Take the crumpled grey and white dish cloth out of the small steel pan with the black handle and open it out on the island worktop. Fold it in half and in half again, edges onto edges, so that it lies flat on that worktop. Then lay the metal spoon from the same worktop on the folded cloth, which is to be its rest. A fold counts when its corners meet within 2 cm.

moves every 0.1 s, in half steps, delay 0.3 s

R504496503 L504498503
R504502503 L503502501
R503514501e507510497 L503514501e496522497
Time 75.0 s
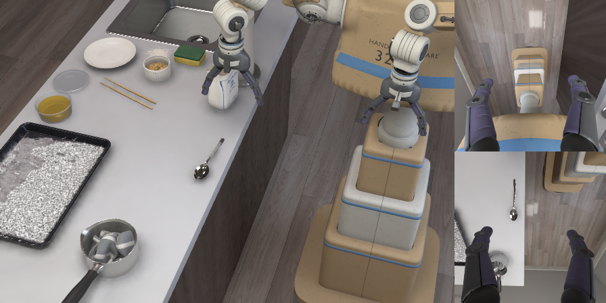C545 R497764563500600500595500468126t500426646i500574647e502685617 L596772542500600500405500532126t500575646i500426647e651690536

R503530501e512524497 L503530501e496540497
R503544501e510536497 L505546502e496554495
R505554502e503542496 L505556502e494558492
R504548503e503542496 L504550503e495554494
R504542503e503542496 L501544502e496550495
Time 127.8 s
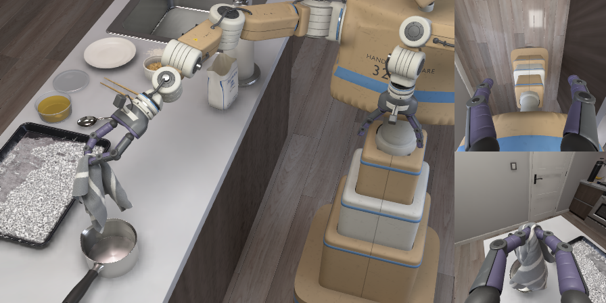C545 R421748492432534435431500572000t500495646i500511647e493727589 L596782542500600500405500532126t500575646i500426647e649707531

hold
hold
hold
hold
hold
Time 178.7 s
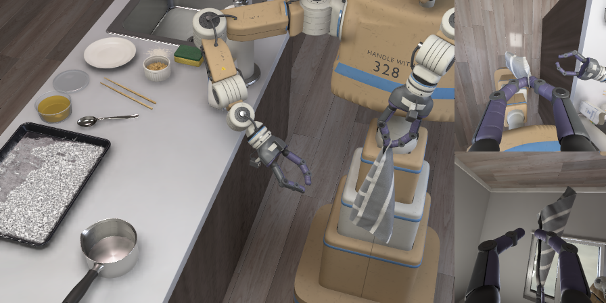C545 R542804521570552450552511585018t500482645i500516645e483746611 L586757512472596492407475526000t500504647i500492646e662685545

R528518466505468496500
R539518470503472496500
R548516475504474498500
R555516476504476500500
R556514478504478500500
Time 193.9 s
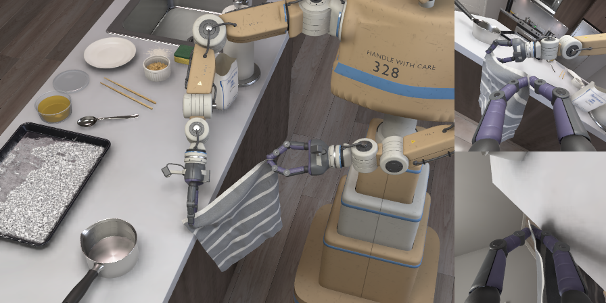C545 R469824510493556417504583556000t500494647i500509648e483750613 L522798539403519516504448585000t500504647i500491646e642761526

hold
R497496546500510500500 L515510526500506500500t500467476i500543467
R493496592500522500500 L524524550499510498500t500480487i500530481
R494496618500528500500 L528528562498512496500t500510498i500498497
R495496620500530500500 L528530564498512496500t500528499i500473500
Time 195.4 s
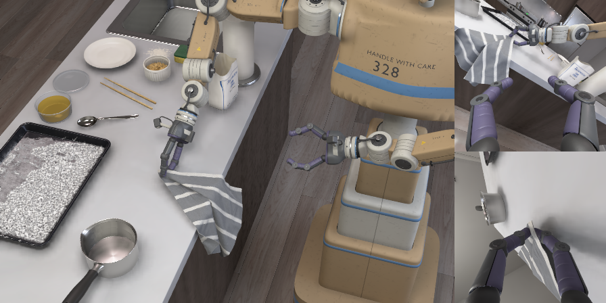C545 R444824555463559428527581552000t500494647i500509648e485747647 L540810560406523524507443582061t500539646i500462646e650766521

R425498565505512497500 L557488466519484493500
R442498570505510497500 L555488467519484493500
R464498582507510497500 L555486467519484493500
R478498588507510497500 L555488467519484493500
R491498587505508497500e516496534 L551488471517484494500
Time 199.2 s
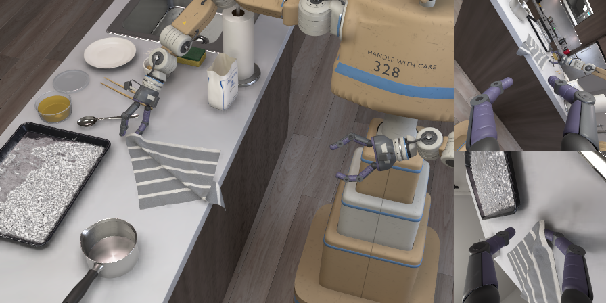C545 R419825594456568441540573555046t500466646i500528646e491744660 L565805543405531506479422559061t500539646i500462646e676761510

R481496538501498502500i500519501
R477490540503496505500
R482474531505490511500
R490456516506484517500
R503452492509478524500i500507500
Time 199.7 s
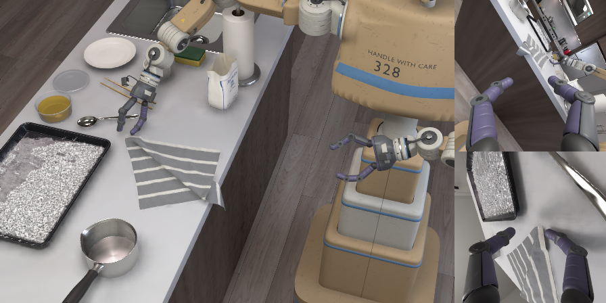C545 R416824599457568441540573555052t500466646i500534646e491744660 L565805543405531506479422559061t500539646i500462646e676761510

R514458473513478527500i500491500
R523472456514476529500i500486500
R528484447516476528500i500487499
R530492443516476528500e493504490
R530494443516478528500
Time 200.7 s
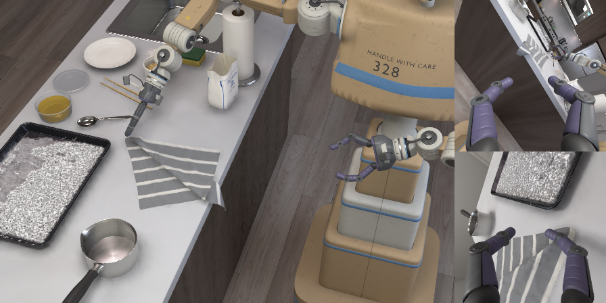C545 R423814582450562439481561577051t500466646i500534646e491740660 L566805543405531506479422559061t500539646i500462646e676761510

R530496443517478530500
R531500445517478530500
R532508447518478529500
R530514448517480527500
R531518445518480529500
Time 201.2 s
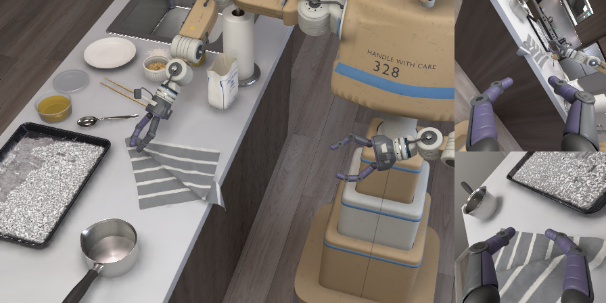C545 R430814567448558437452541578051t500466646i500534646e488742654 L566805543405531506479422559061t500539646i500462646e676761510

R531522445518480529500
R530522448517480527500
R529526453517482525500
R526532461515484522500
R518538473510490515500
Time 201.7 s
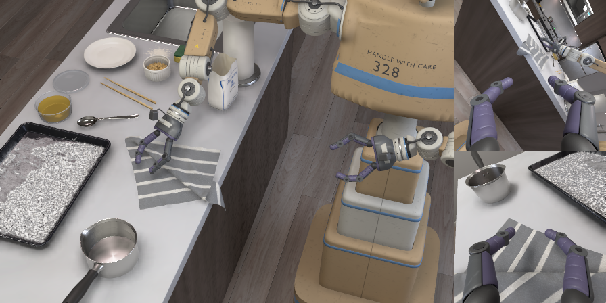C545 R437819553445555437432514571051t500466646i500534646e484747644 L565805543405531506479422559061t500539646i500462646e676761510

R509540487504494509500
R499534494
R491522495501502502500
R478510491500510500500
R465504488500518500500
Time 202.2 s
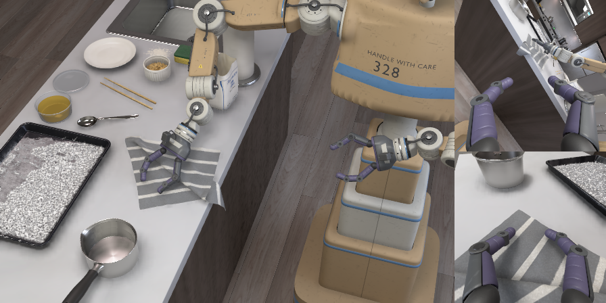C545 R440829546444553436425500566051t500466646i500534646e483753635 L565805543405531506479422559061t500539646i500462646e676761510

R453504480501524502500t500501500
R445504478501528502500i500501501e501518442
R443504478501530502500e503518437
R443504483501530502500i500502501e506520437
R443504487501528502500e509522440
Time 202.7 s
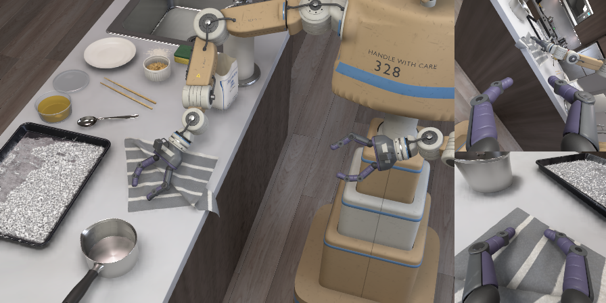C545 R432830543436552443434500575050t500466646i500532646e483756629 L566805543405531506479422559061t500539646i500462646e676761510

R443504492501526502500i500503501
R445504496501524502500i500504502
R452500497501522502500t500501501
R467490500501518502500
R484476503500512500500t500501500i500504501
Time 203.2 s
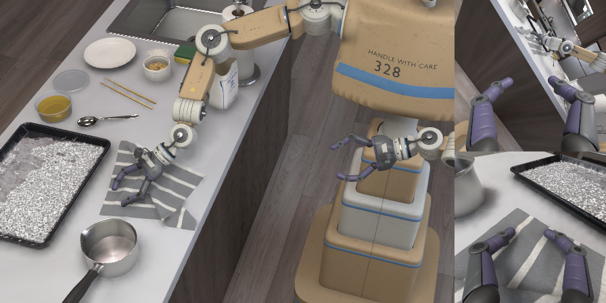C545 R416830538423551461455500589049t500466646i500531646e485761612 L566805543405531506479422559061t500539646i500462646e676761510

R501454506t500501500i500502500
R513438509i500499499
R516444510t500499500
R512460507
R506480504
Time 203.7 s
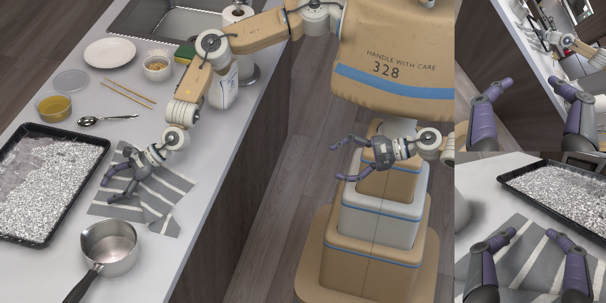C545 R412823539420551468463500593051t500467646i500535647e484759611 L565805543405531506479422559061t500539646i500462646e676761510

hold
R503496501
hold
R505496502
R517496503501502497500
R532498507503504492500
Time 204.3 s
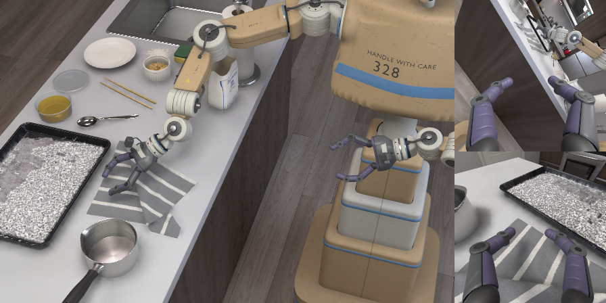C545 R413819540420551468463500593051t500466646i500533647e483756614 L565805543405531506479422559061t500539646i500462646e676761510

R557498513504506485500
R578498516507510477500
R590498517508510474500
R599500517509512472500
R600500519510512471500
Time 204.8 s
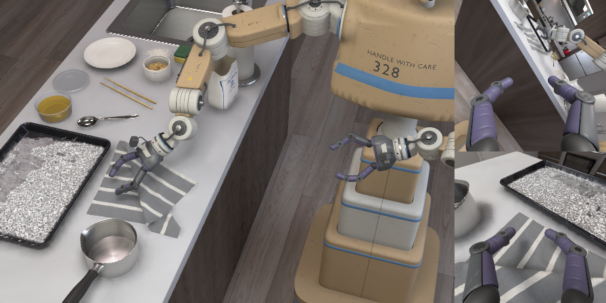C545 R419819541422555470465501594051t500466646i500533647e483755615 L565805543405531506479422559061t500539646i500462646e676761510

R600500519510512471500
R595504519510512471500e506490457
R588508518509512473500e506480457
R567516515508510480500e505480464
R545524510506506486500e504490476
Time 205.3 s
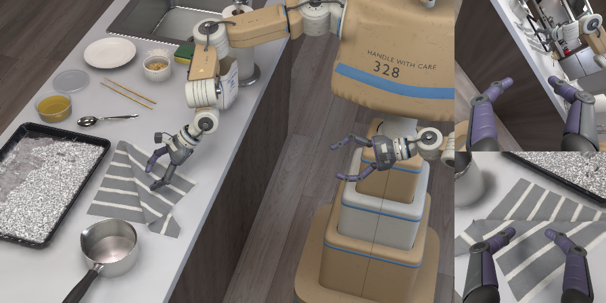C545 R446821546437576482474502597051t500466646i500533647e484754609 L566805543405531506479422559061t500539646i500462646e676761510

R523526507e502494486
R511520504
hold
hold
R503496501
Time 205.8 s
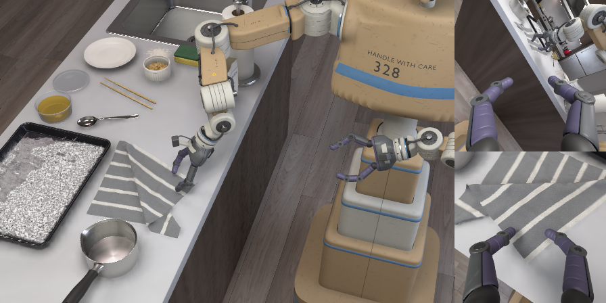C545 R458827549446584489479500598051t500466646i500533647e485751605 L565805543405531506479422559061t500539646i500462646e676761510

hold
R503498501
R504500503
R504504503
R508508507500498500500e498496501
R514508515500496500500e498492505
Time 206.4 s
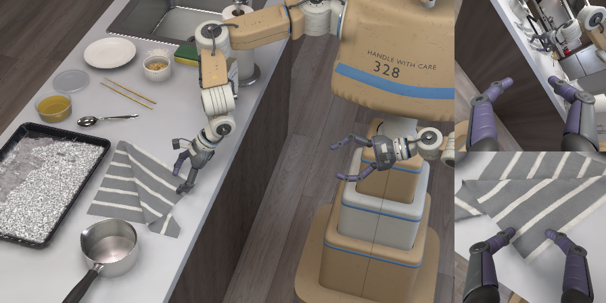C545 R458828548447584489479500598051t500466646i500533647e485751604 L566805543405531506479422559061t500539646i500462646e676761510

R525504528500488500500
R534504539500480500500
R539504550502474499500
R540504556501470497500t500501499
R539504559501470497500t500502499
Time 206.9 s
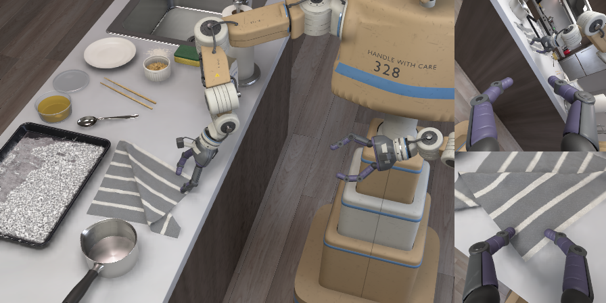C545 R462829553447583484472500596050t500465646i500532646e483750610 L566805543405531506479422559061t500539646i500462646e676761510

R537504560502472499500i500503501
R534502561502472499500t500501500i500505501
R530502563501472497500
R526504563501476497500i500506501
R520504559501480497500
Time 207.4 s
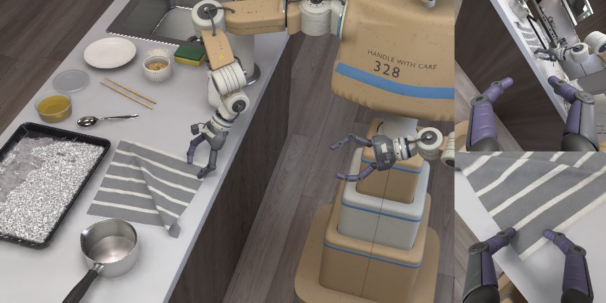C545 R470829564452583473451500587047t500467645i500530646e482749626 L566805543405531506479422559061t500539646i500462646e676761510

R514502549502486499500t500500501i500506502
R508502536502492499500i500507502
R505502520
Ri500506501
R503504507
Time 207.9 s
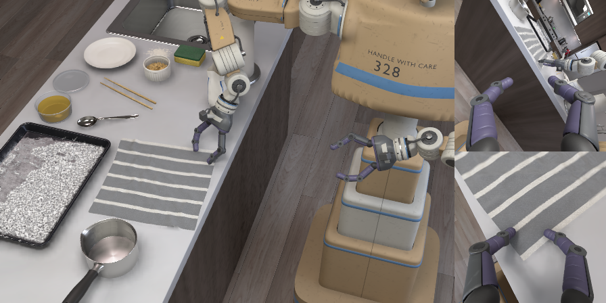C545 R475829577457583465437500577050t500466646i500532647e486744649 L566805543405531506479422559061t500539646i500462646e676761510

hold
hold
R502500508t500507500i500497501
R499492507t500507499i500492499
R488472503t500520494i500472491
R476452496500502500500t500531487i500456479
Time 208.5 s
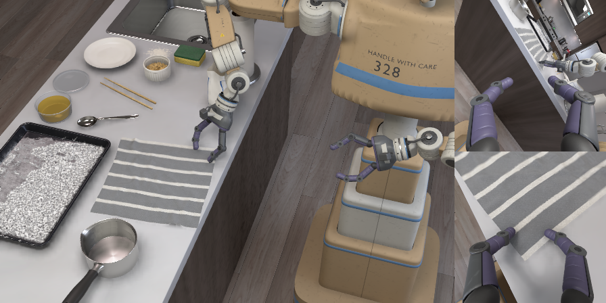C545 R475829578457583465436500577050t500466647i500533647e486744650 L566805543405531506479422559061t500539646i500462646e676761510

R458448491499510503500t500531485i500458476
R444456485499518507500t500491505i500512507
R434474478498526510500t500487507i500521511
R434490478497530512500t500488506i500520509
R458498487498520510500
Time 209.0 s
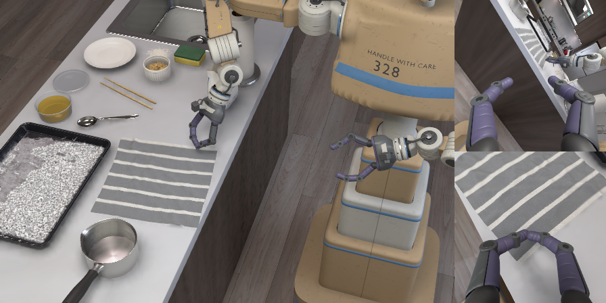C545 R466820577454583467441499581000t500490640i500502638e486743650 L566805543405531506479422559061t500539646i500462646e676761510

R487498495500508504500
hold
R504494503
hold
hold
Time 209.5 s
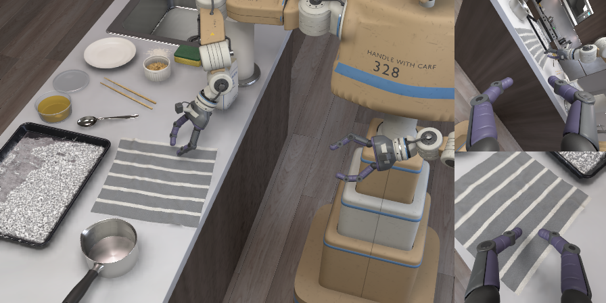C545 R456819574446580474453497588027t500478646i500522646e484745643 L565805543405531506479422559061t500539646i500462646e676761510

R492498497499504503500
R481498493500510504500
R463500487499520507500
R447500481496528511500
R437502479497532512500
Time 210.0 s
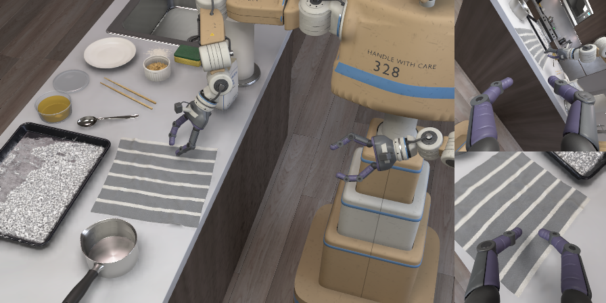C545 R454819574444579475456497590028t500478646i500522647e483745641 L566805543405531506479422559061t500539646i500462646e676761510

R431502477497532512500
R431502477498534514500
R431500477496534515500
R431502476496534515500
R428502475496534515500
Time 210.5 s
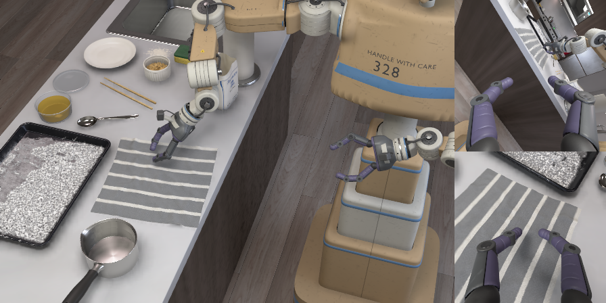C545 R437821568432573490482496598028t500478646i500522647e482749625 L565805543405531506479422559061t500539646i500462646e676761510

R431502476496534515500
R434504478498532514500
R445512482497528512500
R461522488498520510500
R480528494
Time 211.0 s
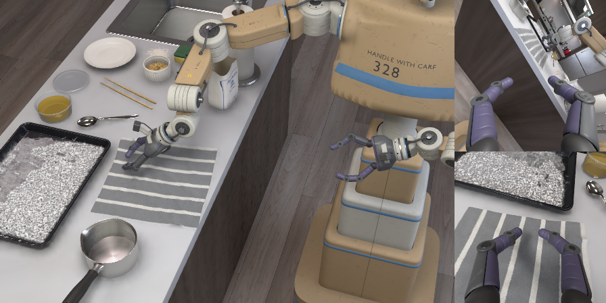C545 R418822562424565510512498599028t500478646i500522647e485754604 L565805543405531506478422559061t500539646i500462646e676761510

R496528500499502503500
R502520504
R504510503
R504502503
hold
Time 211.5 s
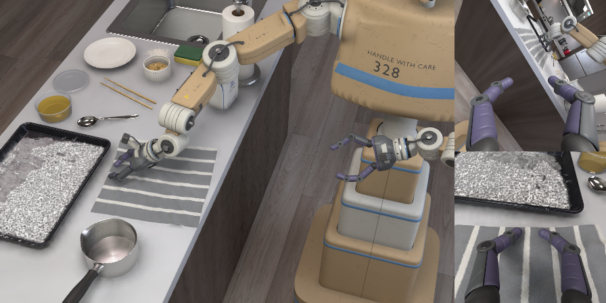C545 R412829560423562517522500598028t500478646i500522647e490760594 L566805543405531506479422559061t500539646i500462646e676761510

Rt500499500
hold
Rt500505500i500495500
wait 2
R504502505t500506500i500495500
Rt500506499i500495500
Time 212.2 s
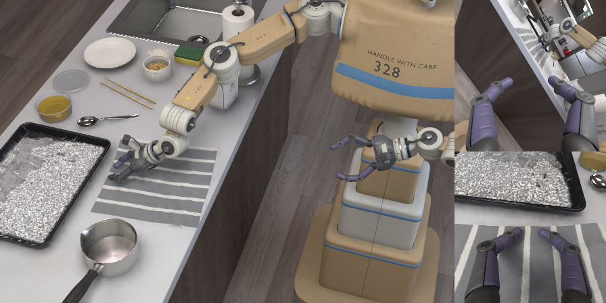C545 R412830560423561517521500598026t500479646i500521647e491761593 L566805543405531506479422559061t500539646i500462646e676761510

R505502506502500499500t500507499i500495500
R503502507t500508499i500495500
Ri500495500
Rt500507499i500495500
Rt500508499i500495500
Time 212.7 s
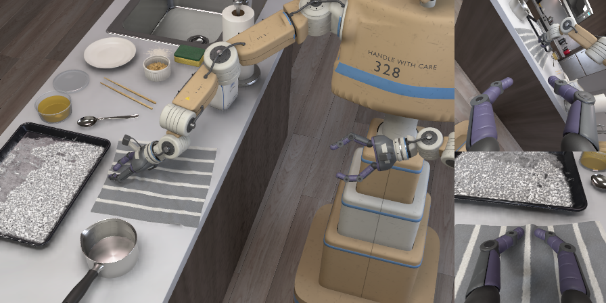C545 R412830560423561516521501598015t500482647i500514647e491761593 L566805543405531506479422559061t500539646i500462646e676761510

Ri500494500
Rt500508499i500494500
Rt500508499i500494500
Rt500509499i500494500
Rt500509498i500495499
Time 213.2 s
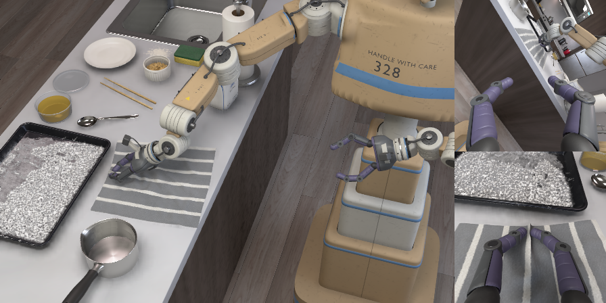C545 R412830560423561516521501598004t500486647i500507647e491761593 L566805543405531506479422559061t500539646i500462646e676761510

Rt500511498
Rt500518492i500479489
Rt500530483i500463475
Rt500538474i500453460
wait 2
R504496509 L504498498504498500500t500495500i500505500
R506486508502498499500 L505500496512496501500
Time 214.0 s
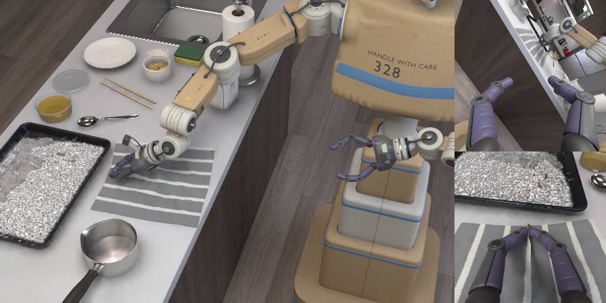C545 R412829560422561516521501598000t500490648i500505648e491761593 L566805543405531506479422559061t500539646i500462646e676761510

R509462505502492499500 L507502488521494503500t500499500i500501500
R515434499500484500500t500535477i500455464 L509504482529490506500t500493499i500512498
R527410496499476503500t500530482i500461472 L512504479536488505500t500500501i500501500
R535398494497468504500t500533480i500458468 L512506479538488504500t500492499i500512498
R542396491497464504500t500535476i500455463 L512506479538488504500t500501501i500496501
R548398488497464504500t500537475i500453461 L510506480536488505500i500496501
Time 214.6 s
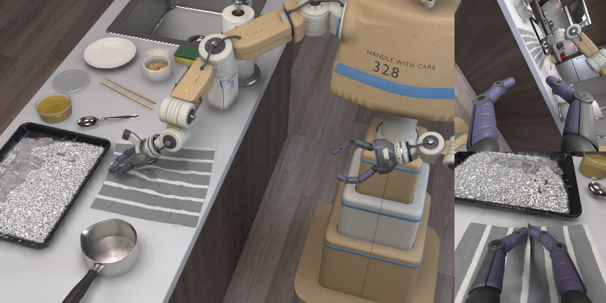C545 R414821560422561510513501599000t500490648i500505648e485753604 L566806540404528506478413543046t500533645i500470646e680765511

R555400485497464504500 L509506478538488504500
R559400480497464504500 L511506477538488504500
R561404480499464503500 L512506479538488504500
R562408477499462503500 L512506479538488506500
R567414472497462504500 L509506478538488504500e510516506
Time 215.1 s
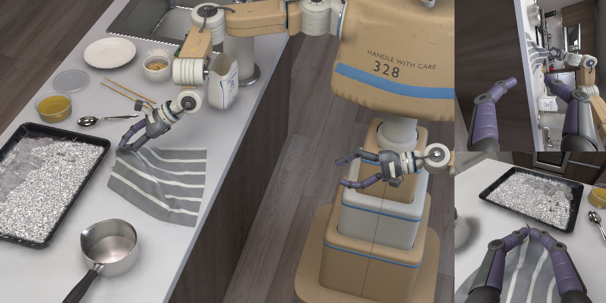C545 R426796556420558484482503598000t500490648i500505648e482744622 L568808534403523504478403510049t500533646i500468647e686771512

R567422468497462504500 L510506480536488505500e508514507
R570426462497460504500 L510506480538488504500
R570428462497460504500 L511506477538488506500
R570432462497462504500 L508506480538488504500
R572436461497462504500 L507506481538490506500
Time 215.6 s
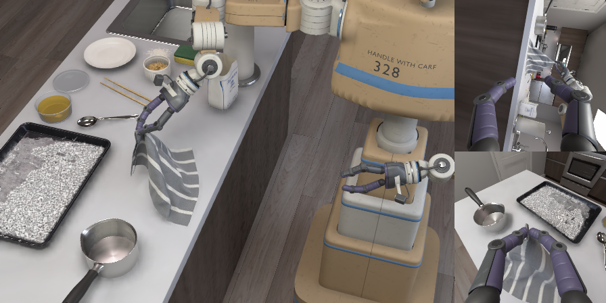C545 R442775548429555457451504587000t500490648i500504648e482740630 L571810528402518500483405475049t500533646i500467647e690775514

R578446458496462502500 L507506481538492506500
R585456455496464502500 L504506480538494506500
R591470454499466503500t500534478i500457466 L502506481538494506500
R597482452499466503500t500533479i500457467e500488473 L502506481537494509500
R600488450497466504500t500528484i500464476e501486471 L503506483537494509500
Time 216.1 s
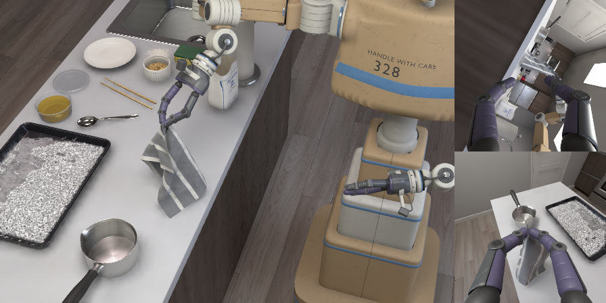C545 R460760537445552434425504566000t500490648i500504648e482737629 L572812523401514497490419443049t500533646i500467647e692780517

R600488450496468502500t500523488i500471483 L503506483537494509500
R600488450496468502500t500522489i500472484 L502506481539494508500
R598488451498468501500t500521489i500473485 L504506480539494508500
R600488450499466503500 L502504481539494508500
R600488450497468504500 L503506483539494508500
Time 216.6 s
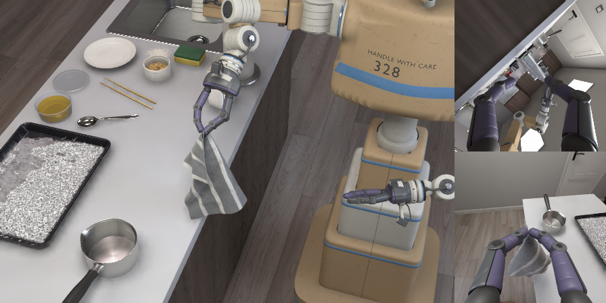C545 R482756525463550422410502544000t500490648i500504648e482734622 L572814518400509496498440420049t500533646i500467647e693784519

R597490452497468504500t500522489 L503506483539494508500
R589490455496470502500 L503506483537494509500
R567490468498478501500t500523488i500471483e508496470 L503506483537496507500
R546492480498486501500t500523489i500473484 L502504486535496508500
R524494491498492501500t500522489i500474485 L503502488528496507500
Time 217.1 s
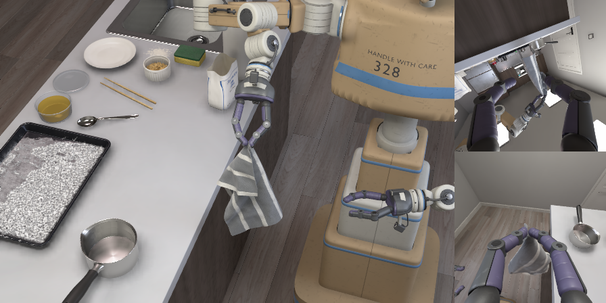C545 R510754510487548413401500515000t500489648i500504648e484733607 L572816512400503493506475403049t500533646i500467647e693790524

R511496499 L503500492520496504500
R504496503 L503500496510498502500
hold
L503496501500500500500
L503496501
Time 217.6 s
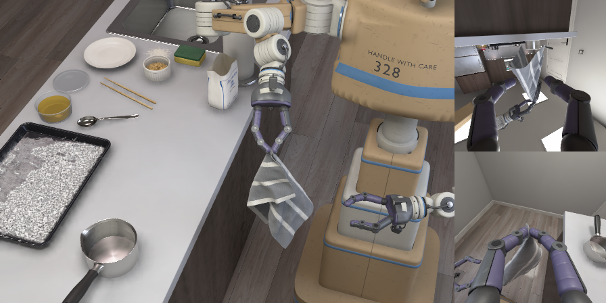C545 R518753506495547412400500506000t500489648i500504648e485732604 L572818509400500490510499400049t500533646i500467647e692792526

hold
hold
hold
hold
hold
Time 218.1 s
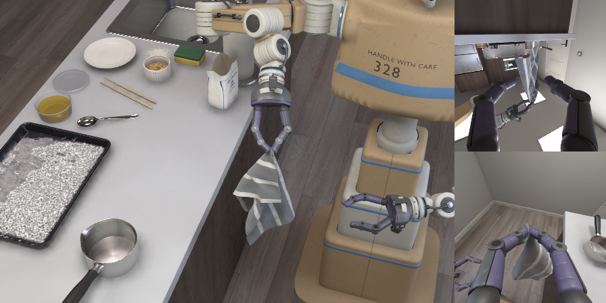C545 R518753506495547412400500506000t500489648i500504648e485732604 L572818509400500490510500400049t500533646i500467647e692792526

hold
hold
hold
hold
hold
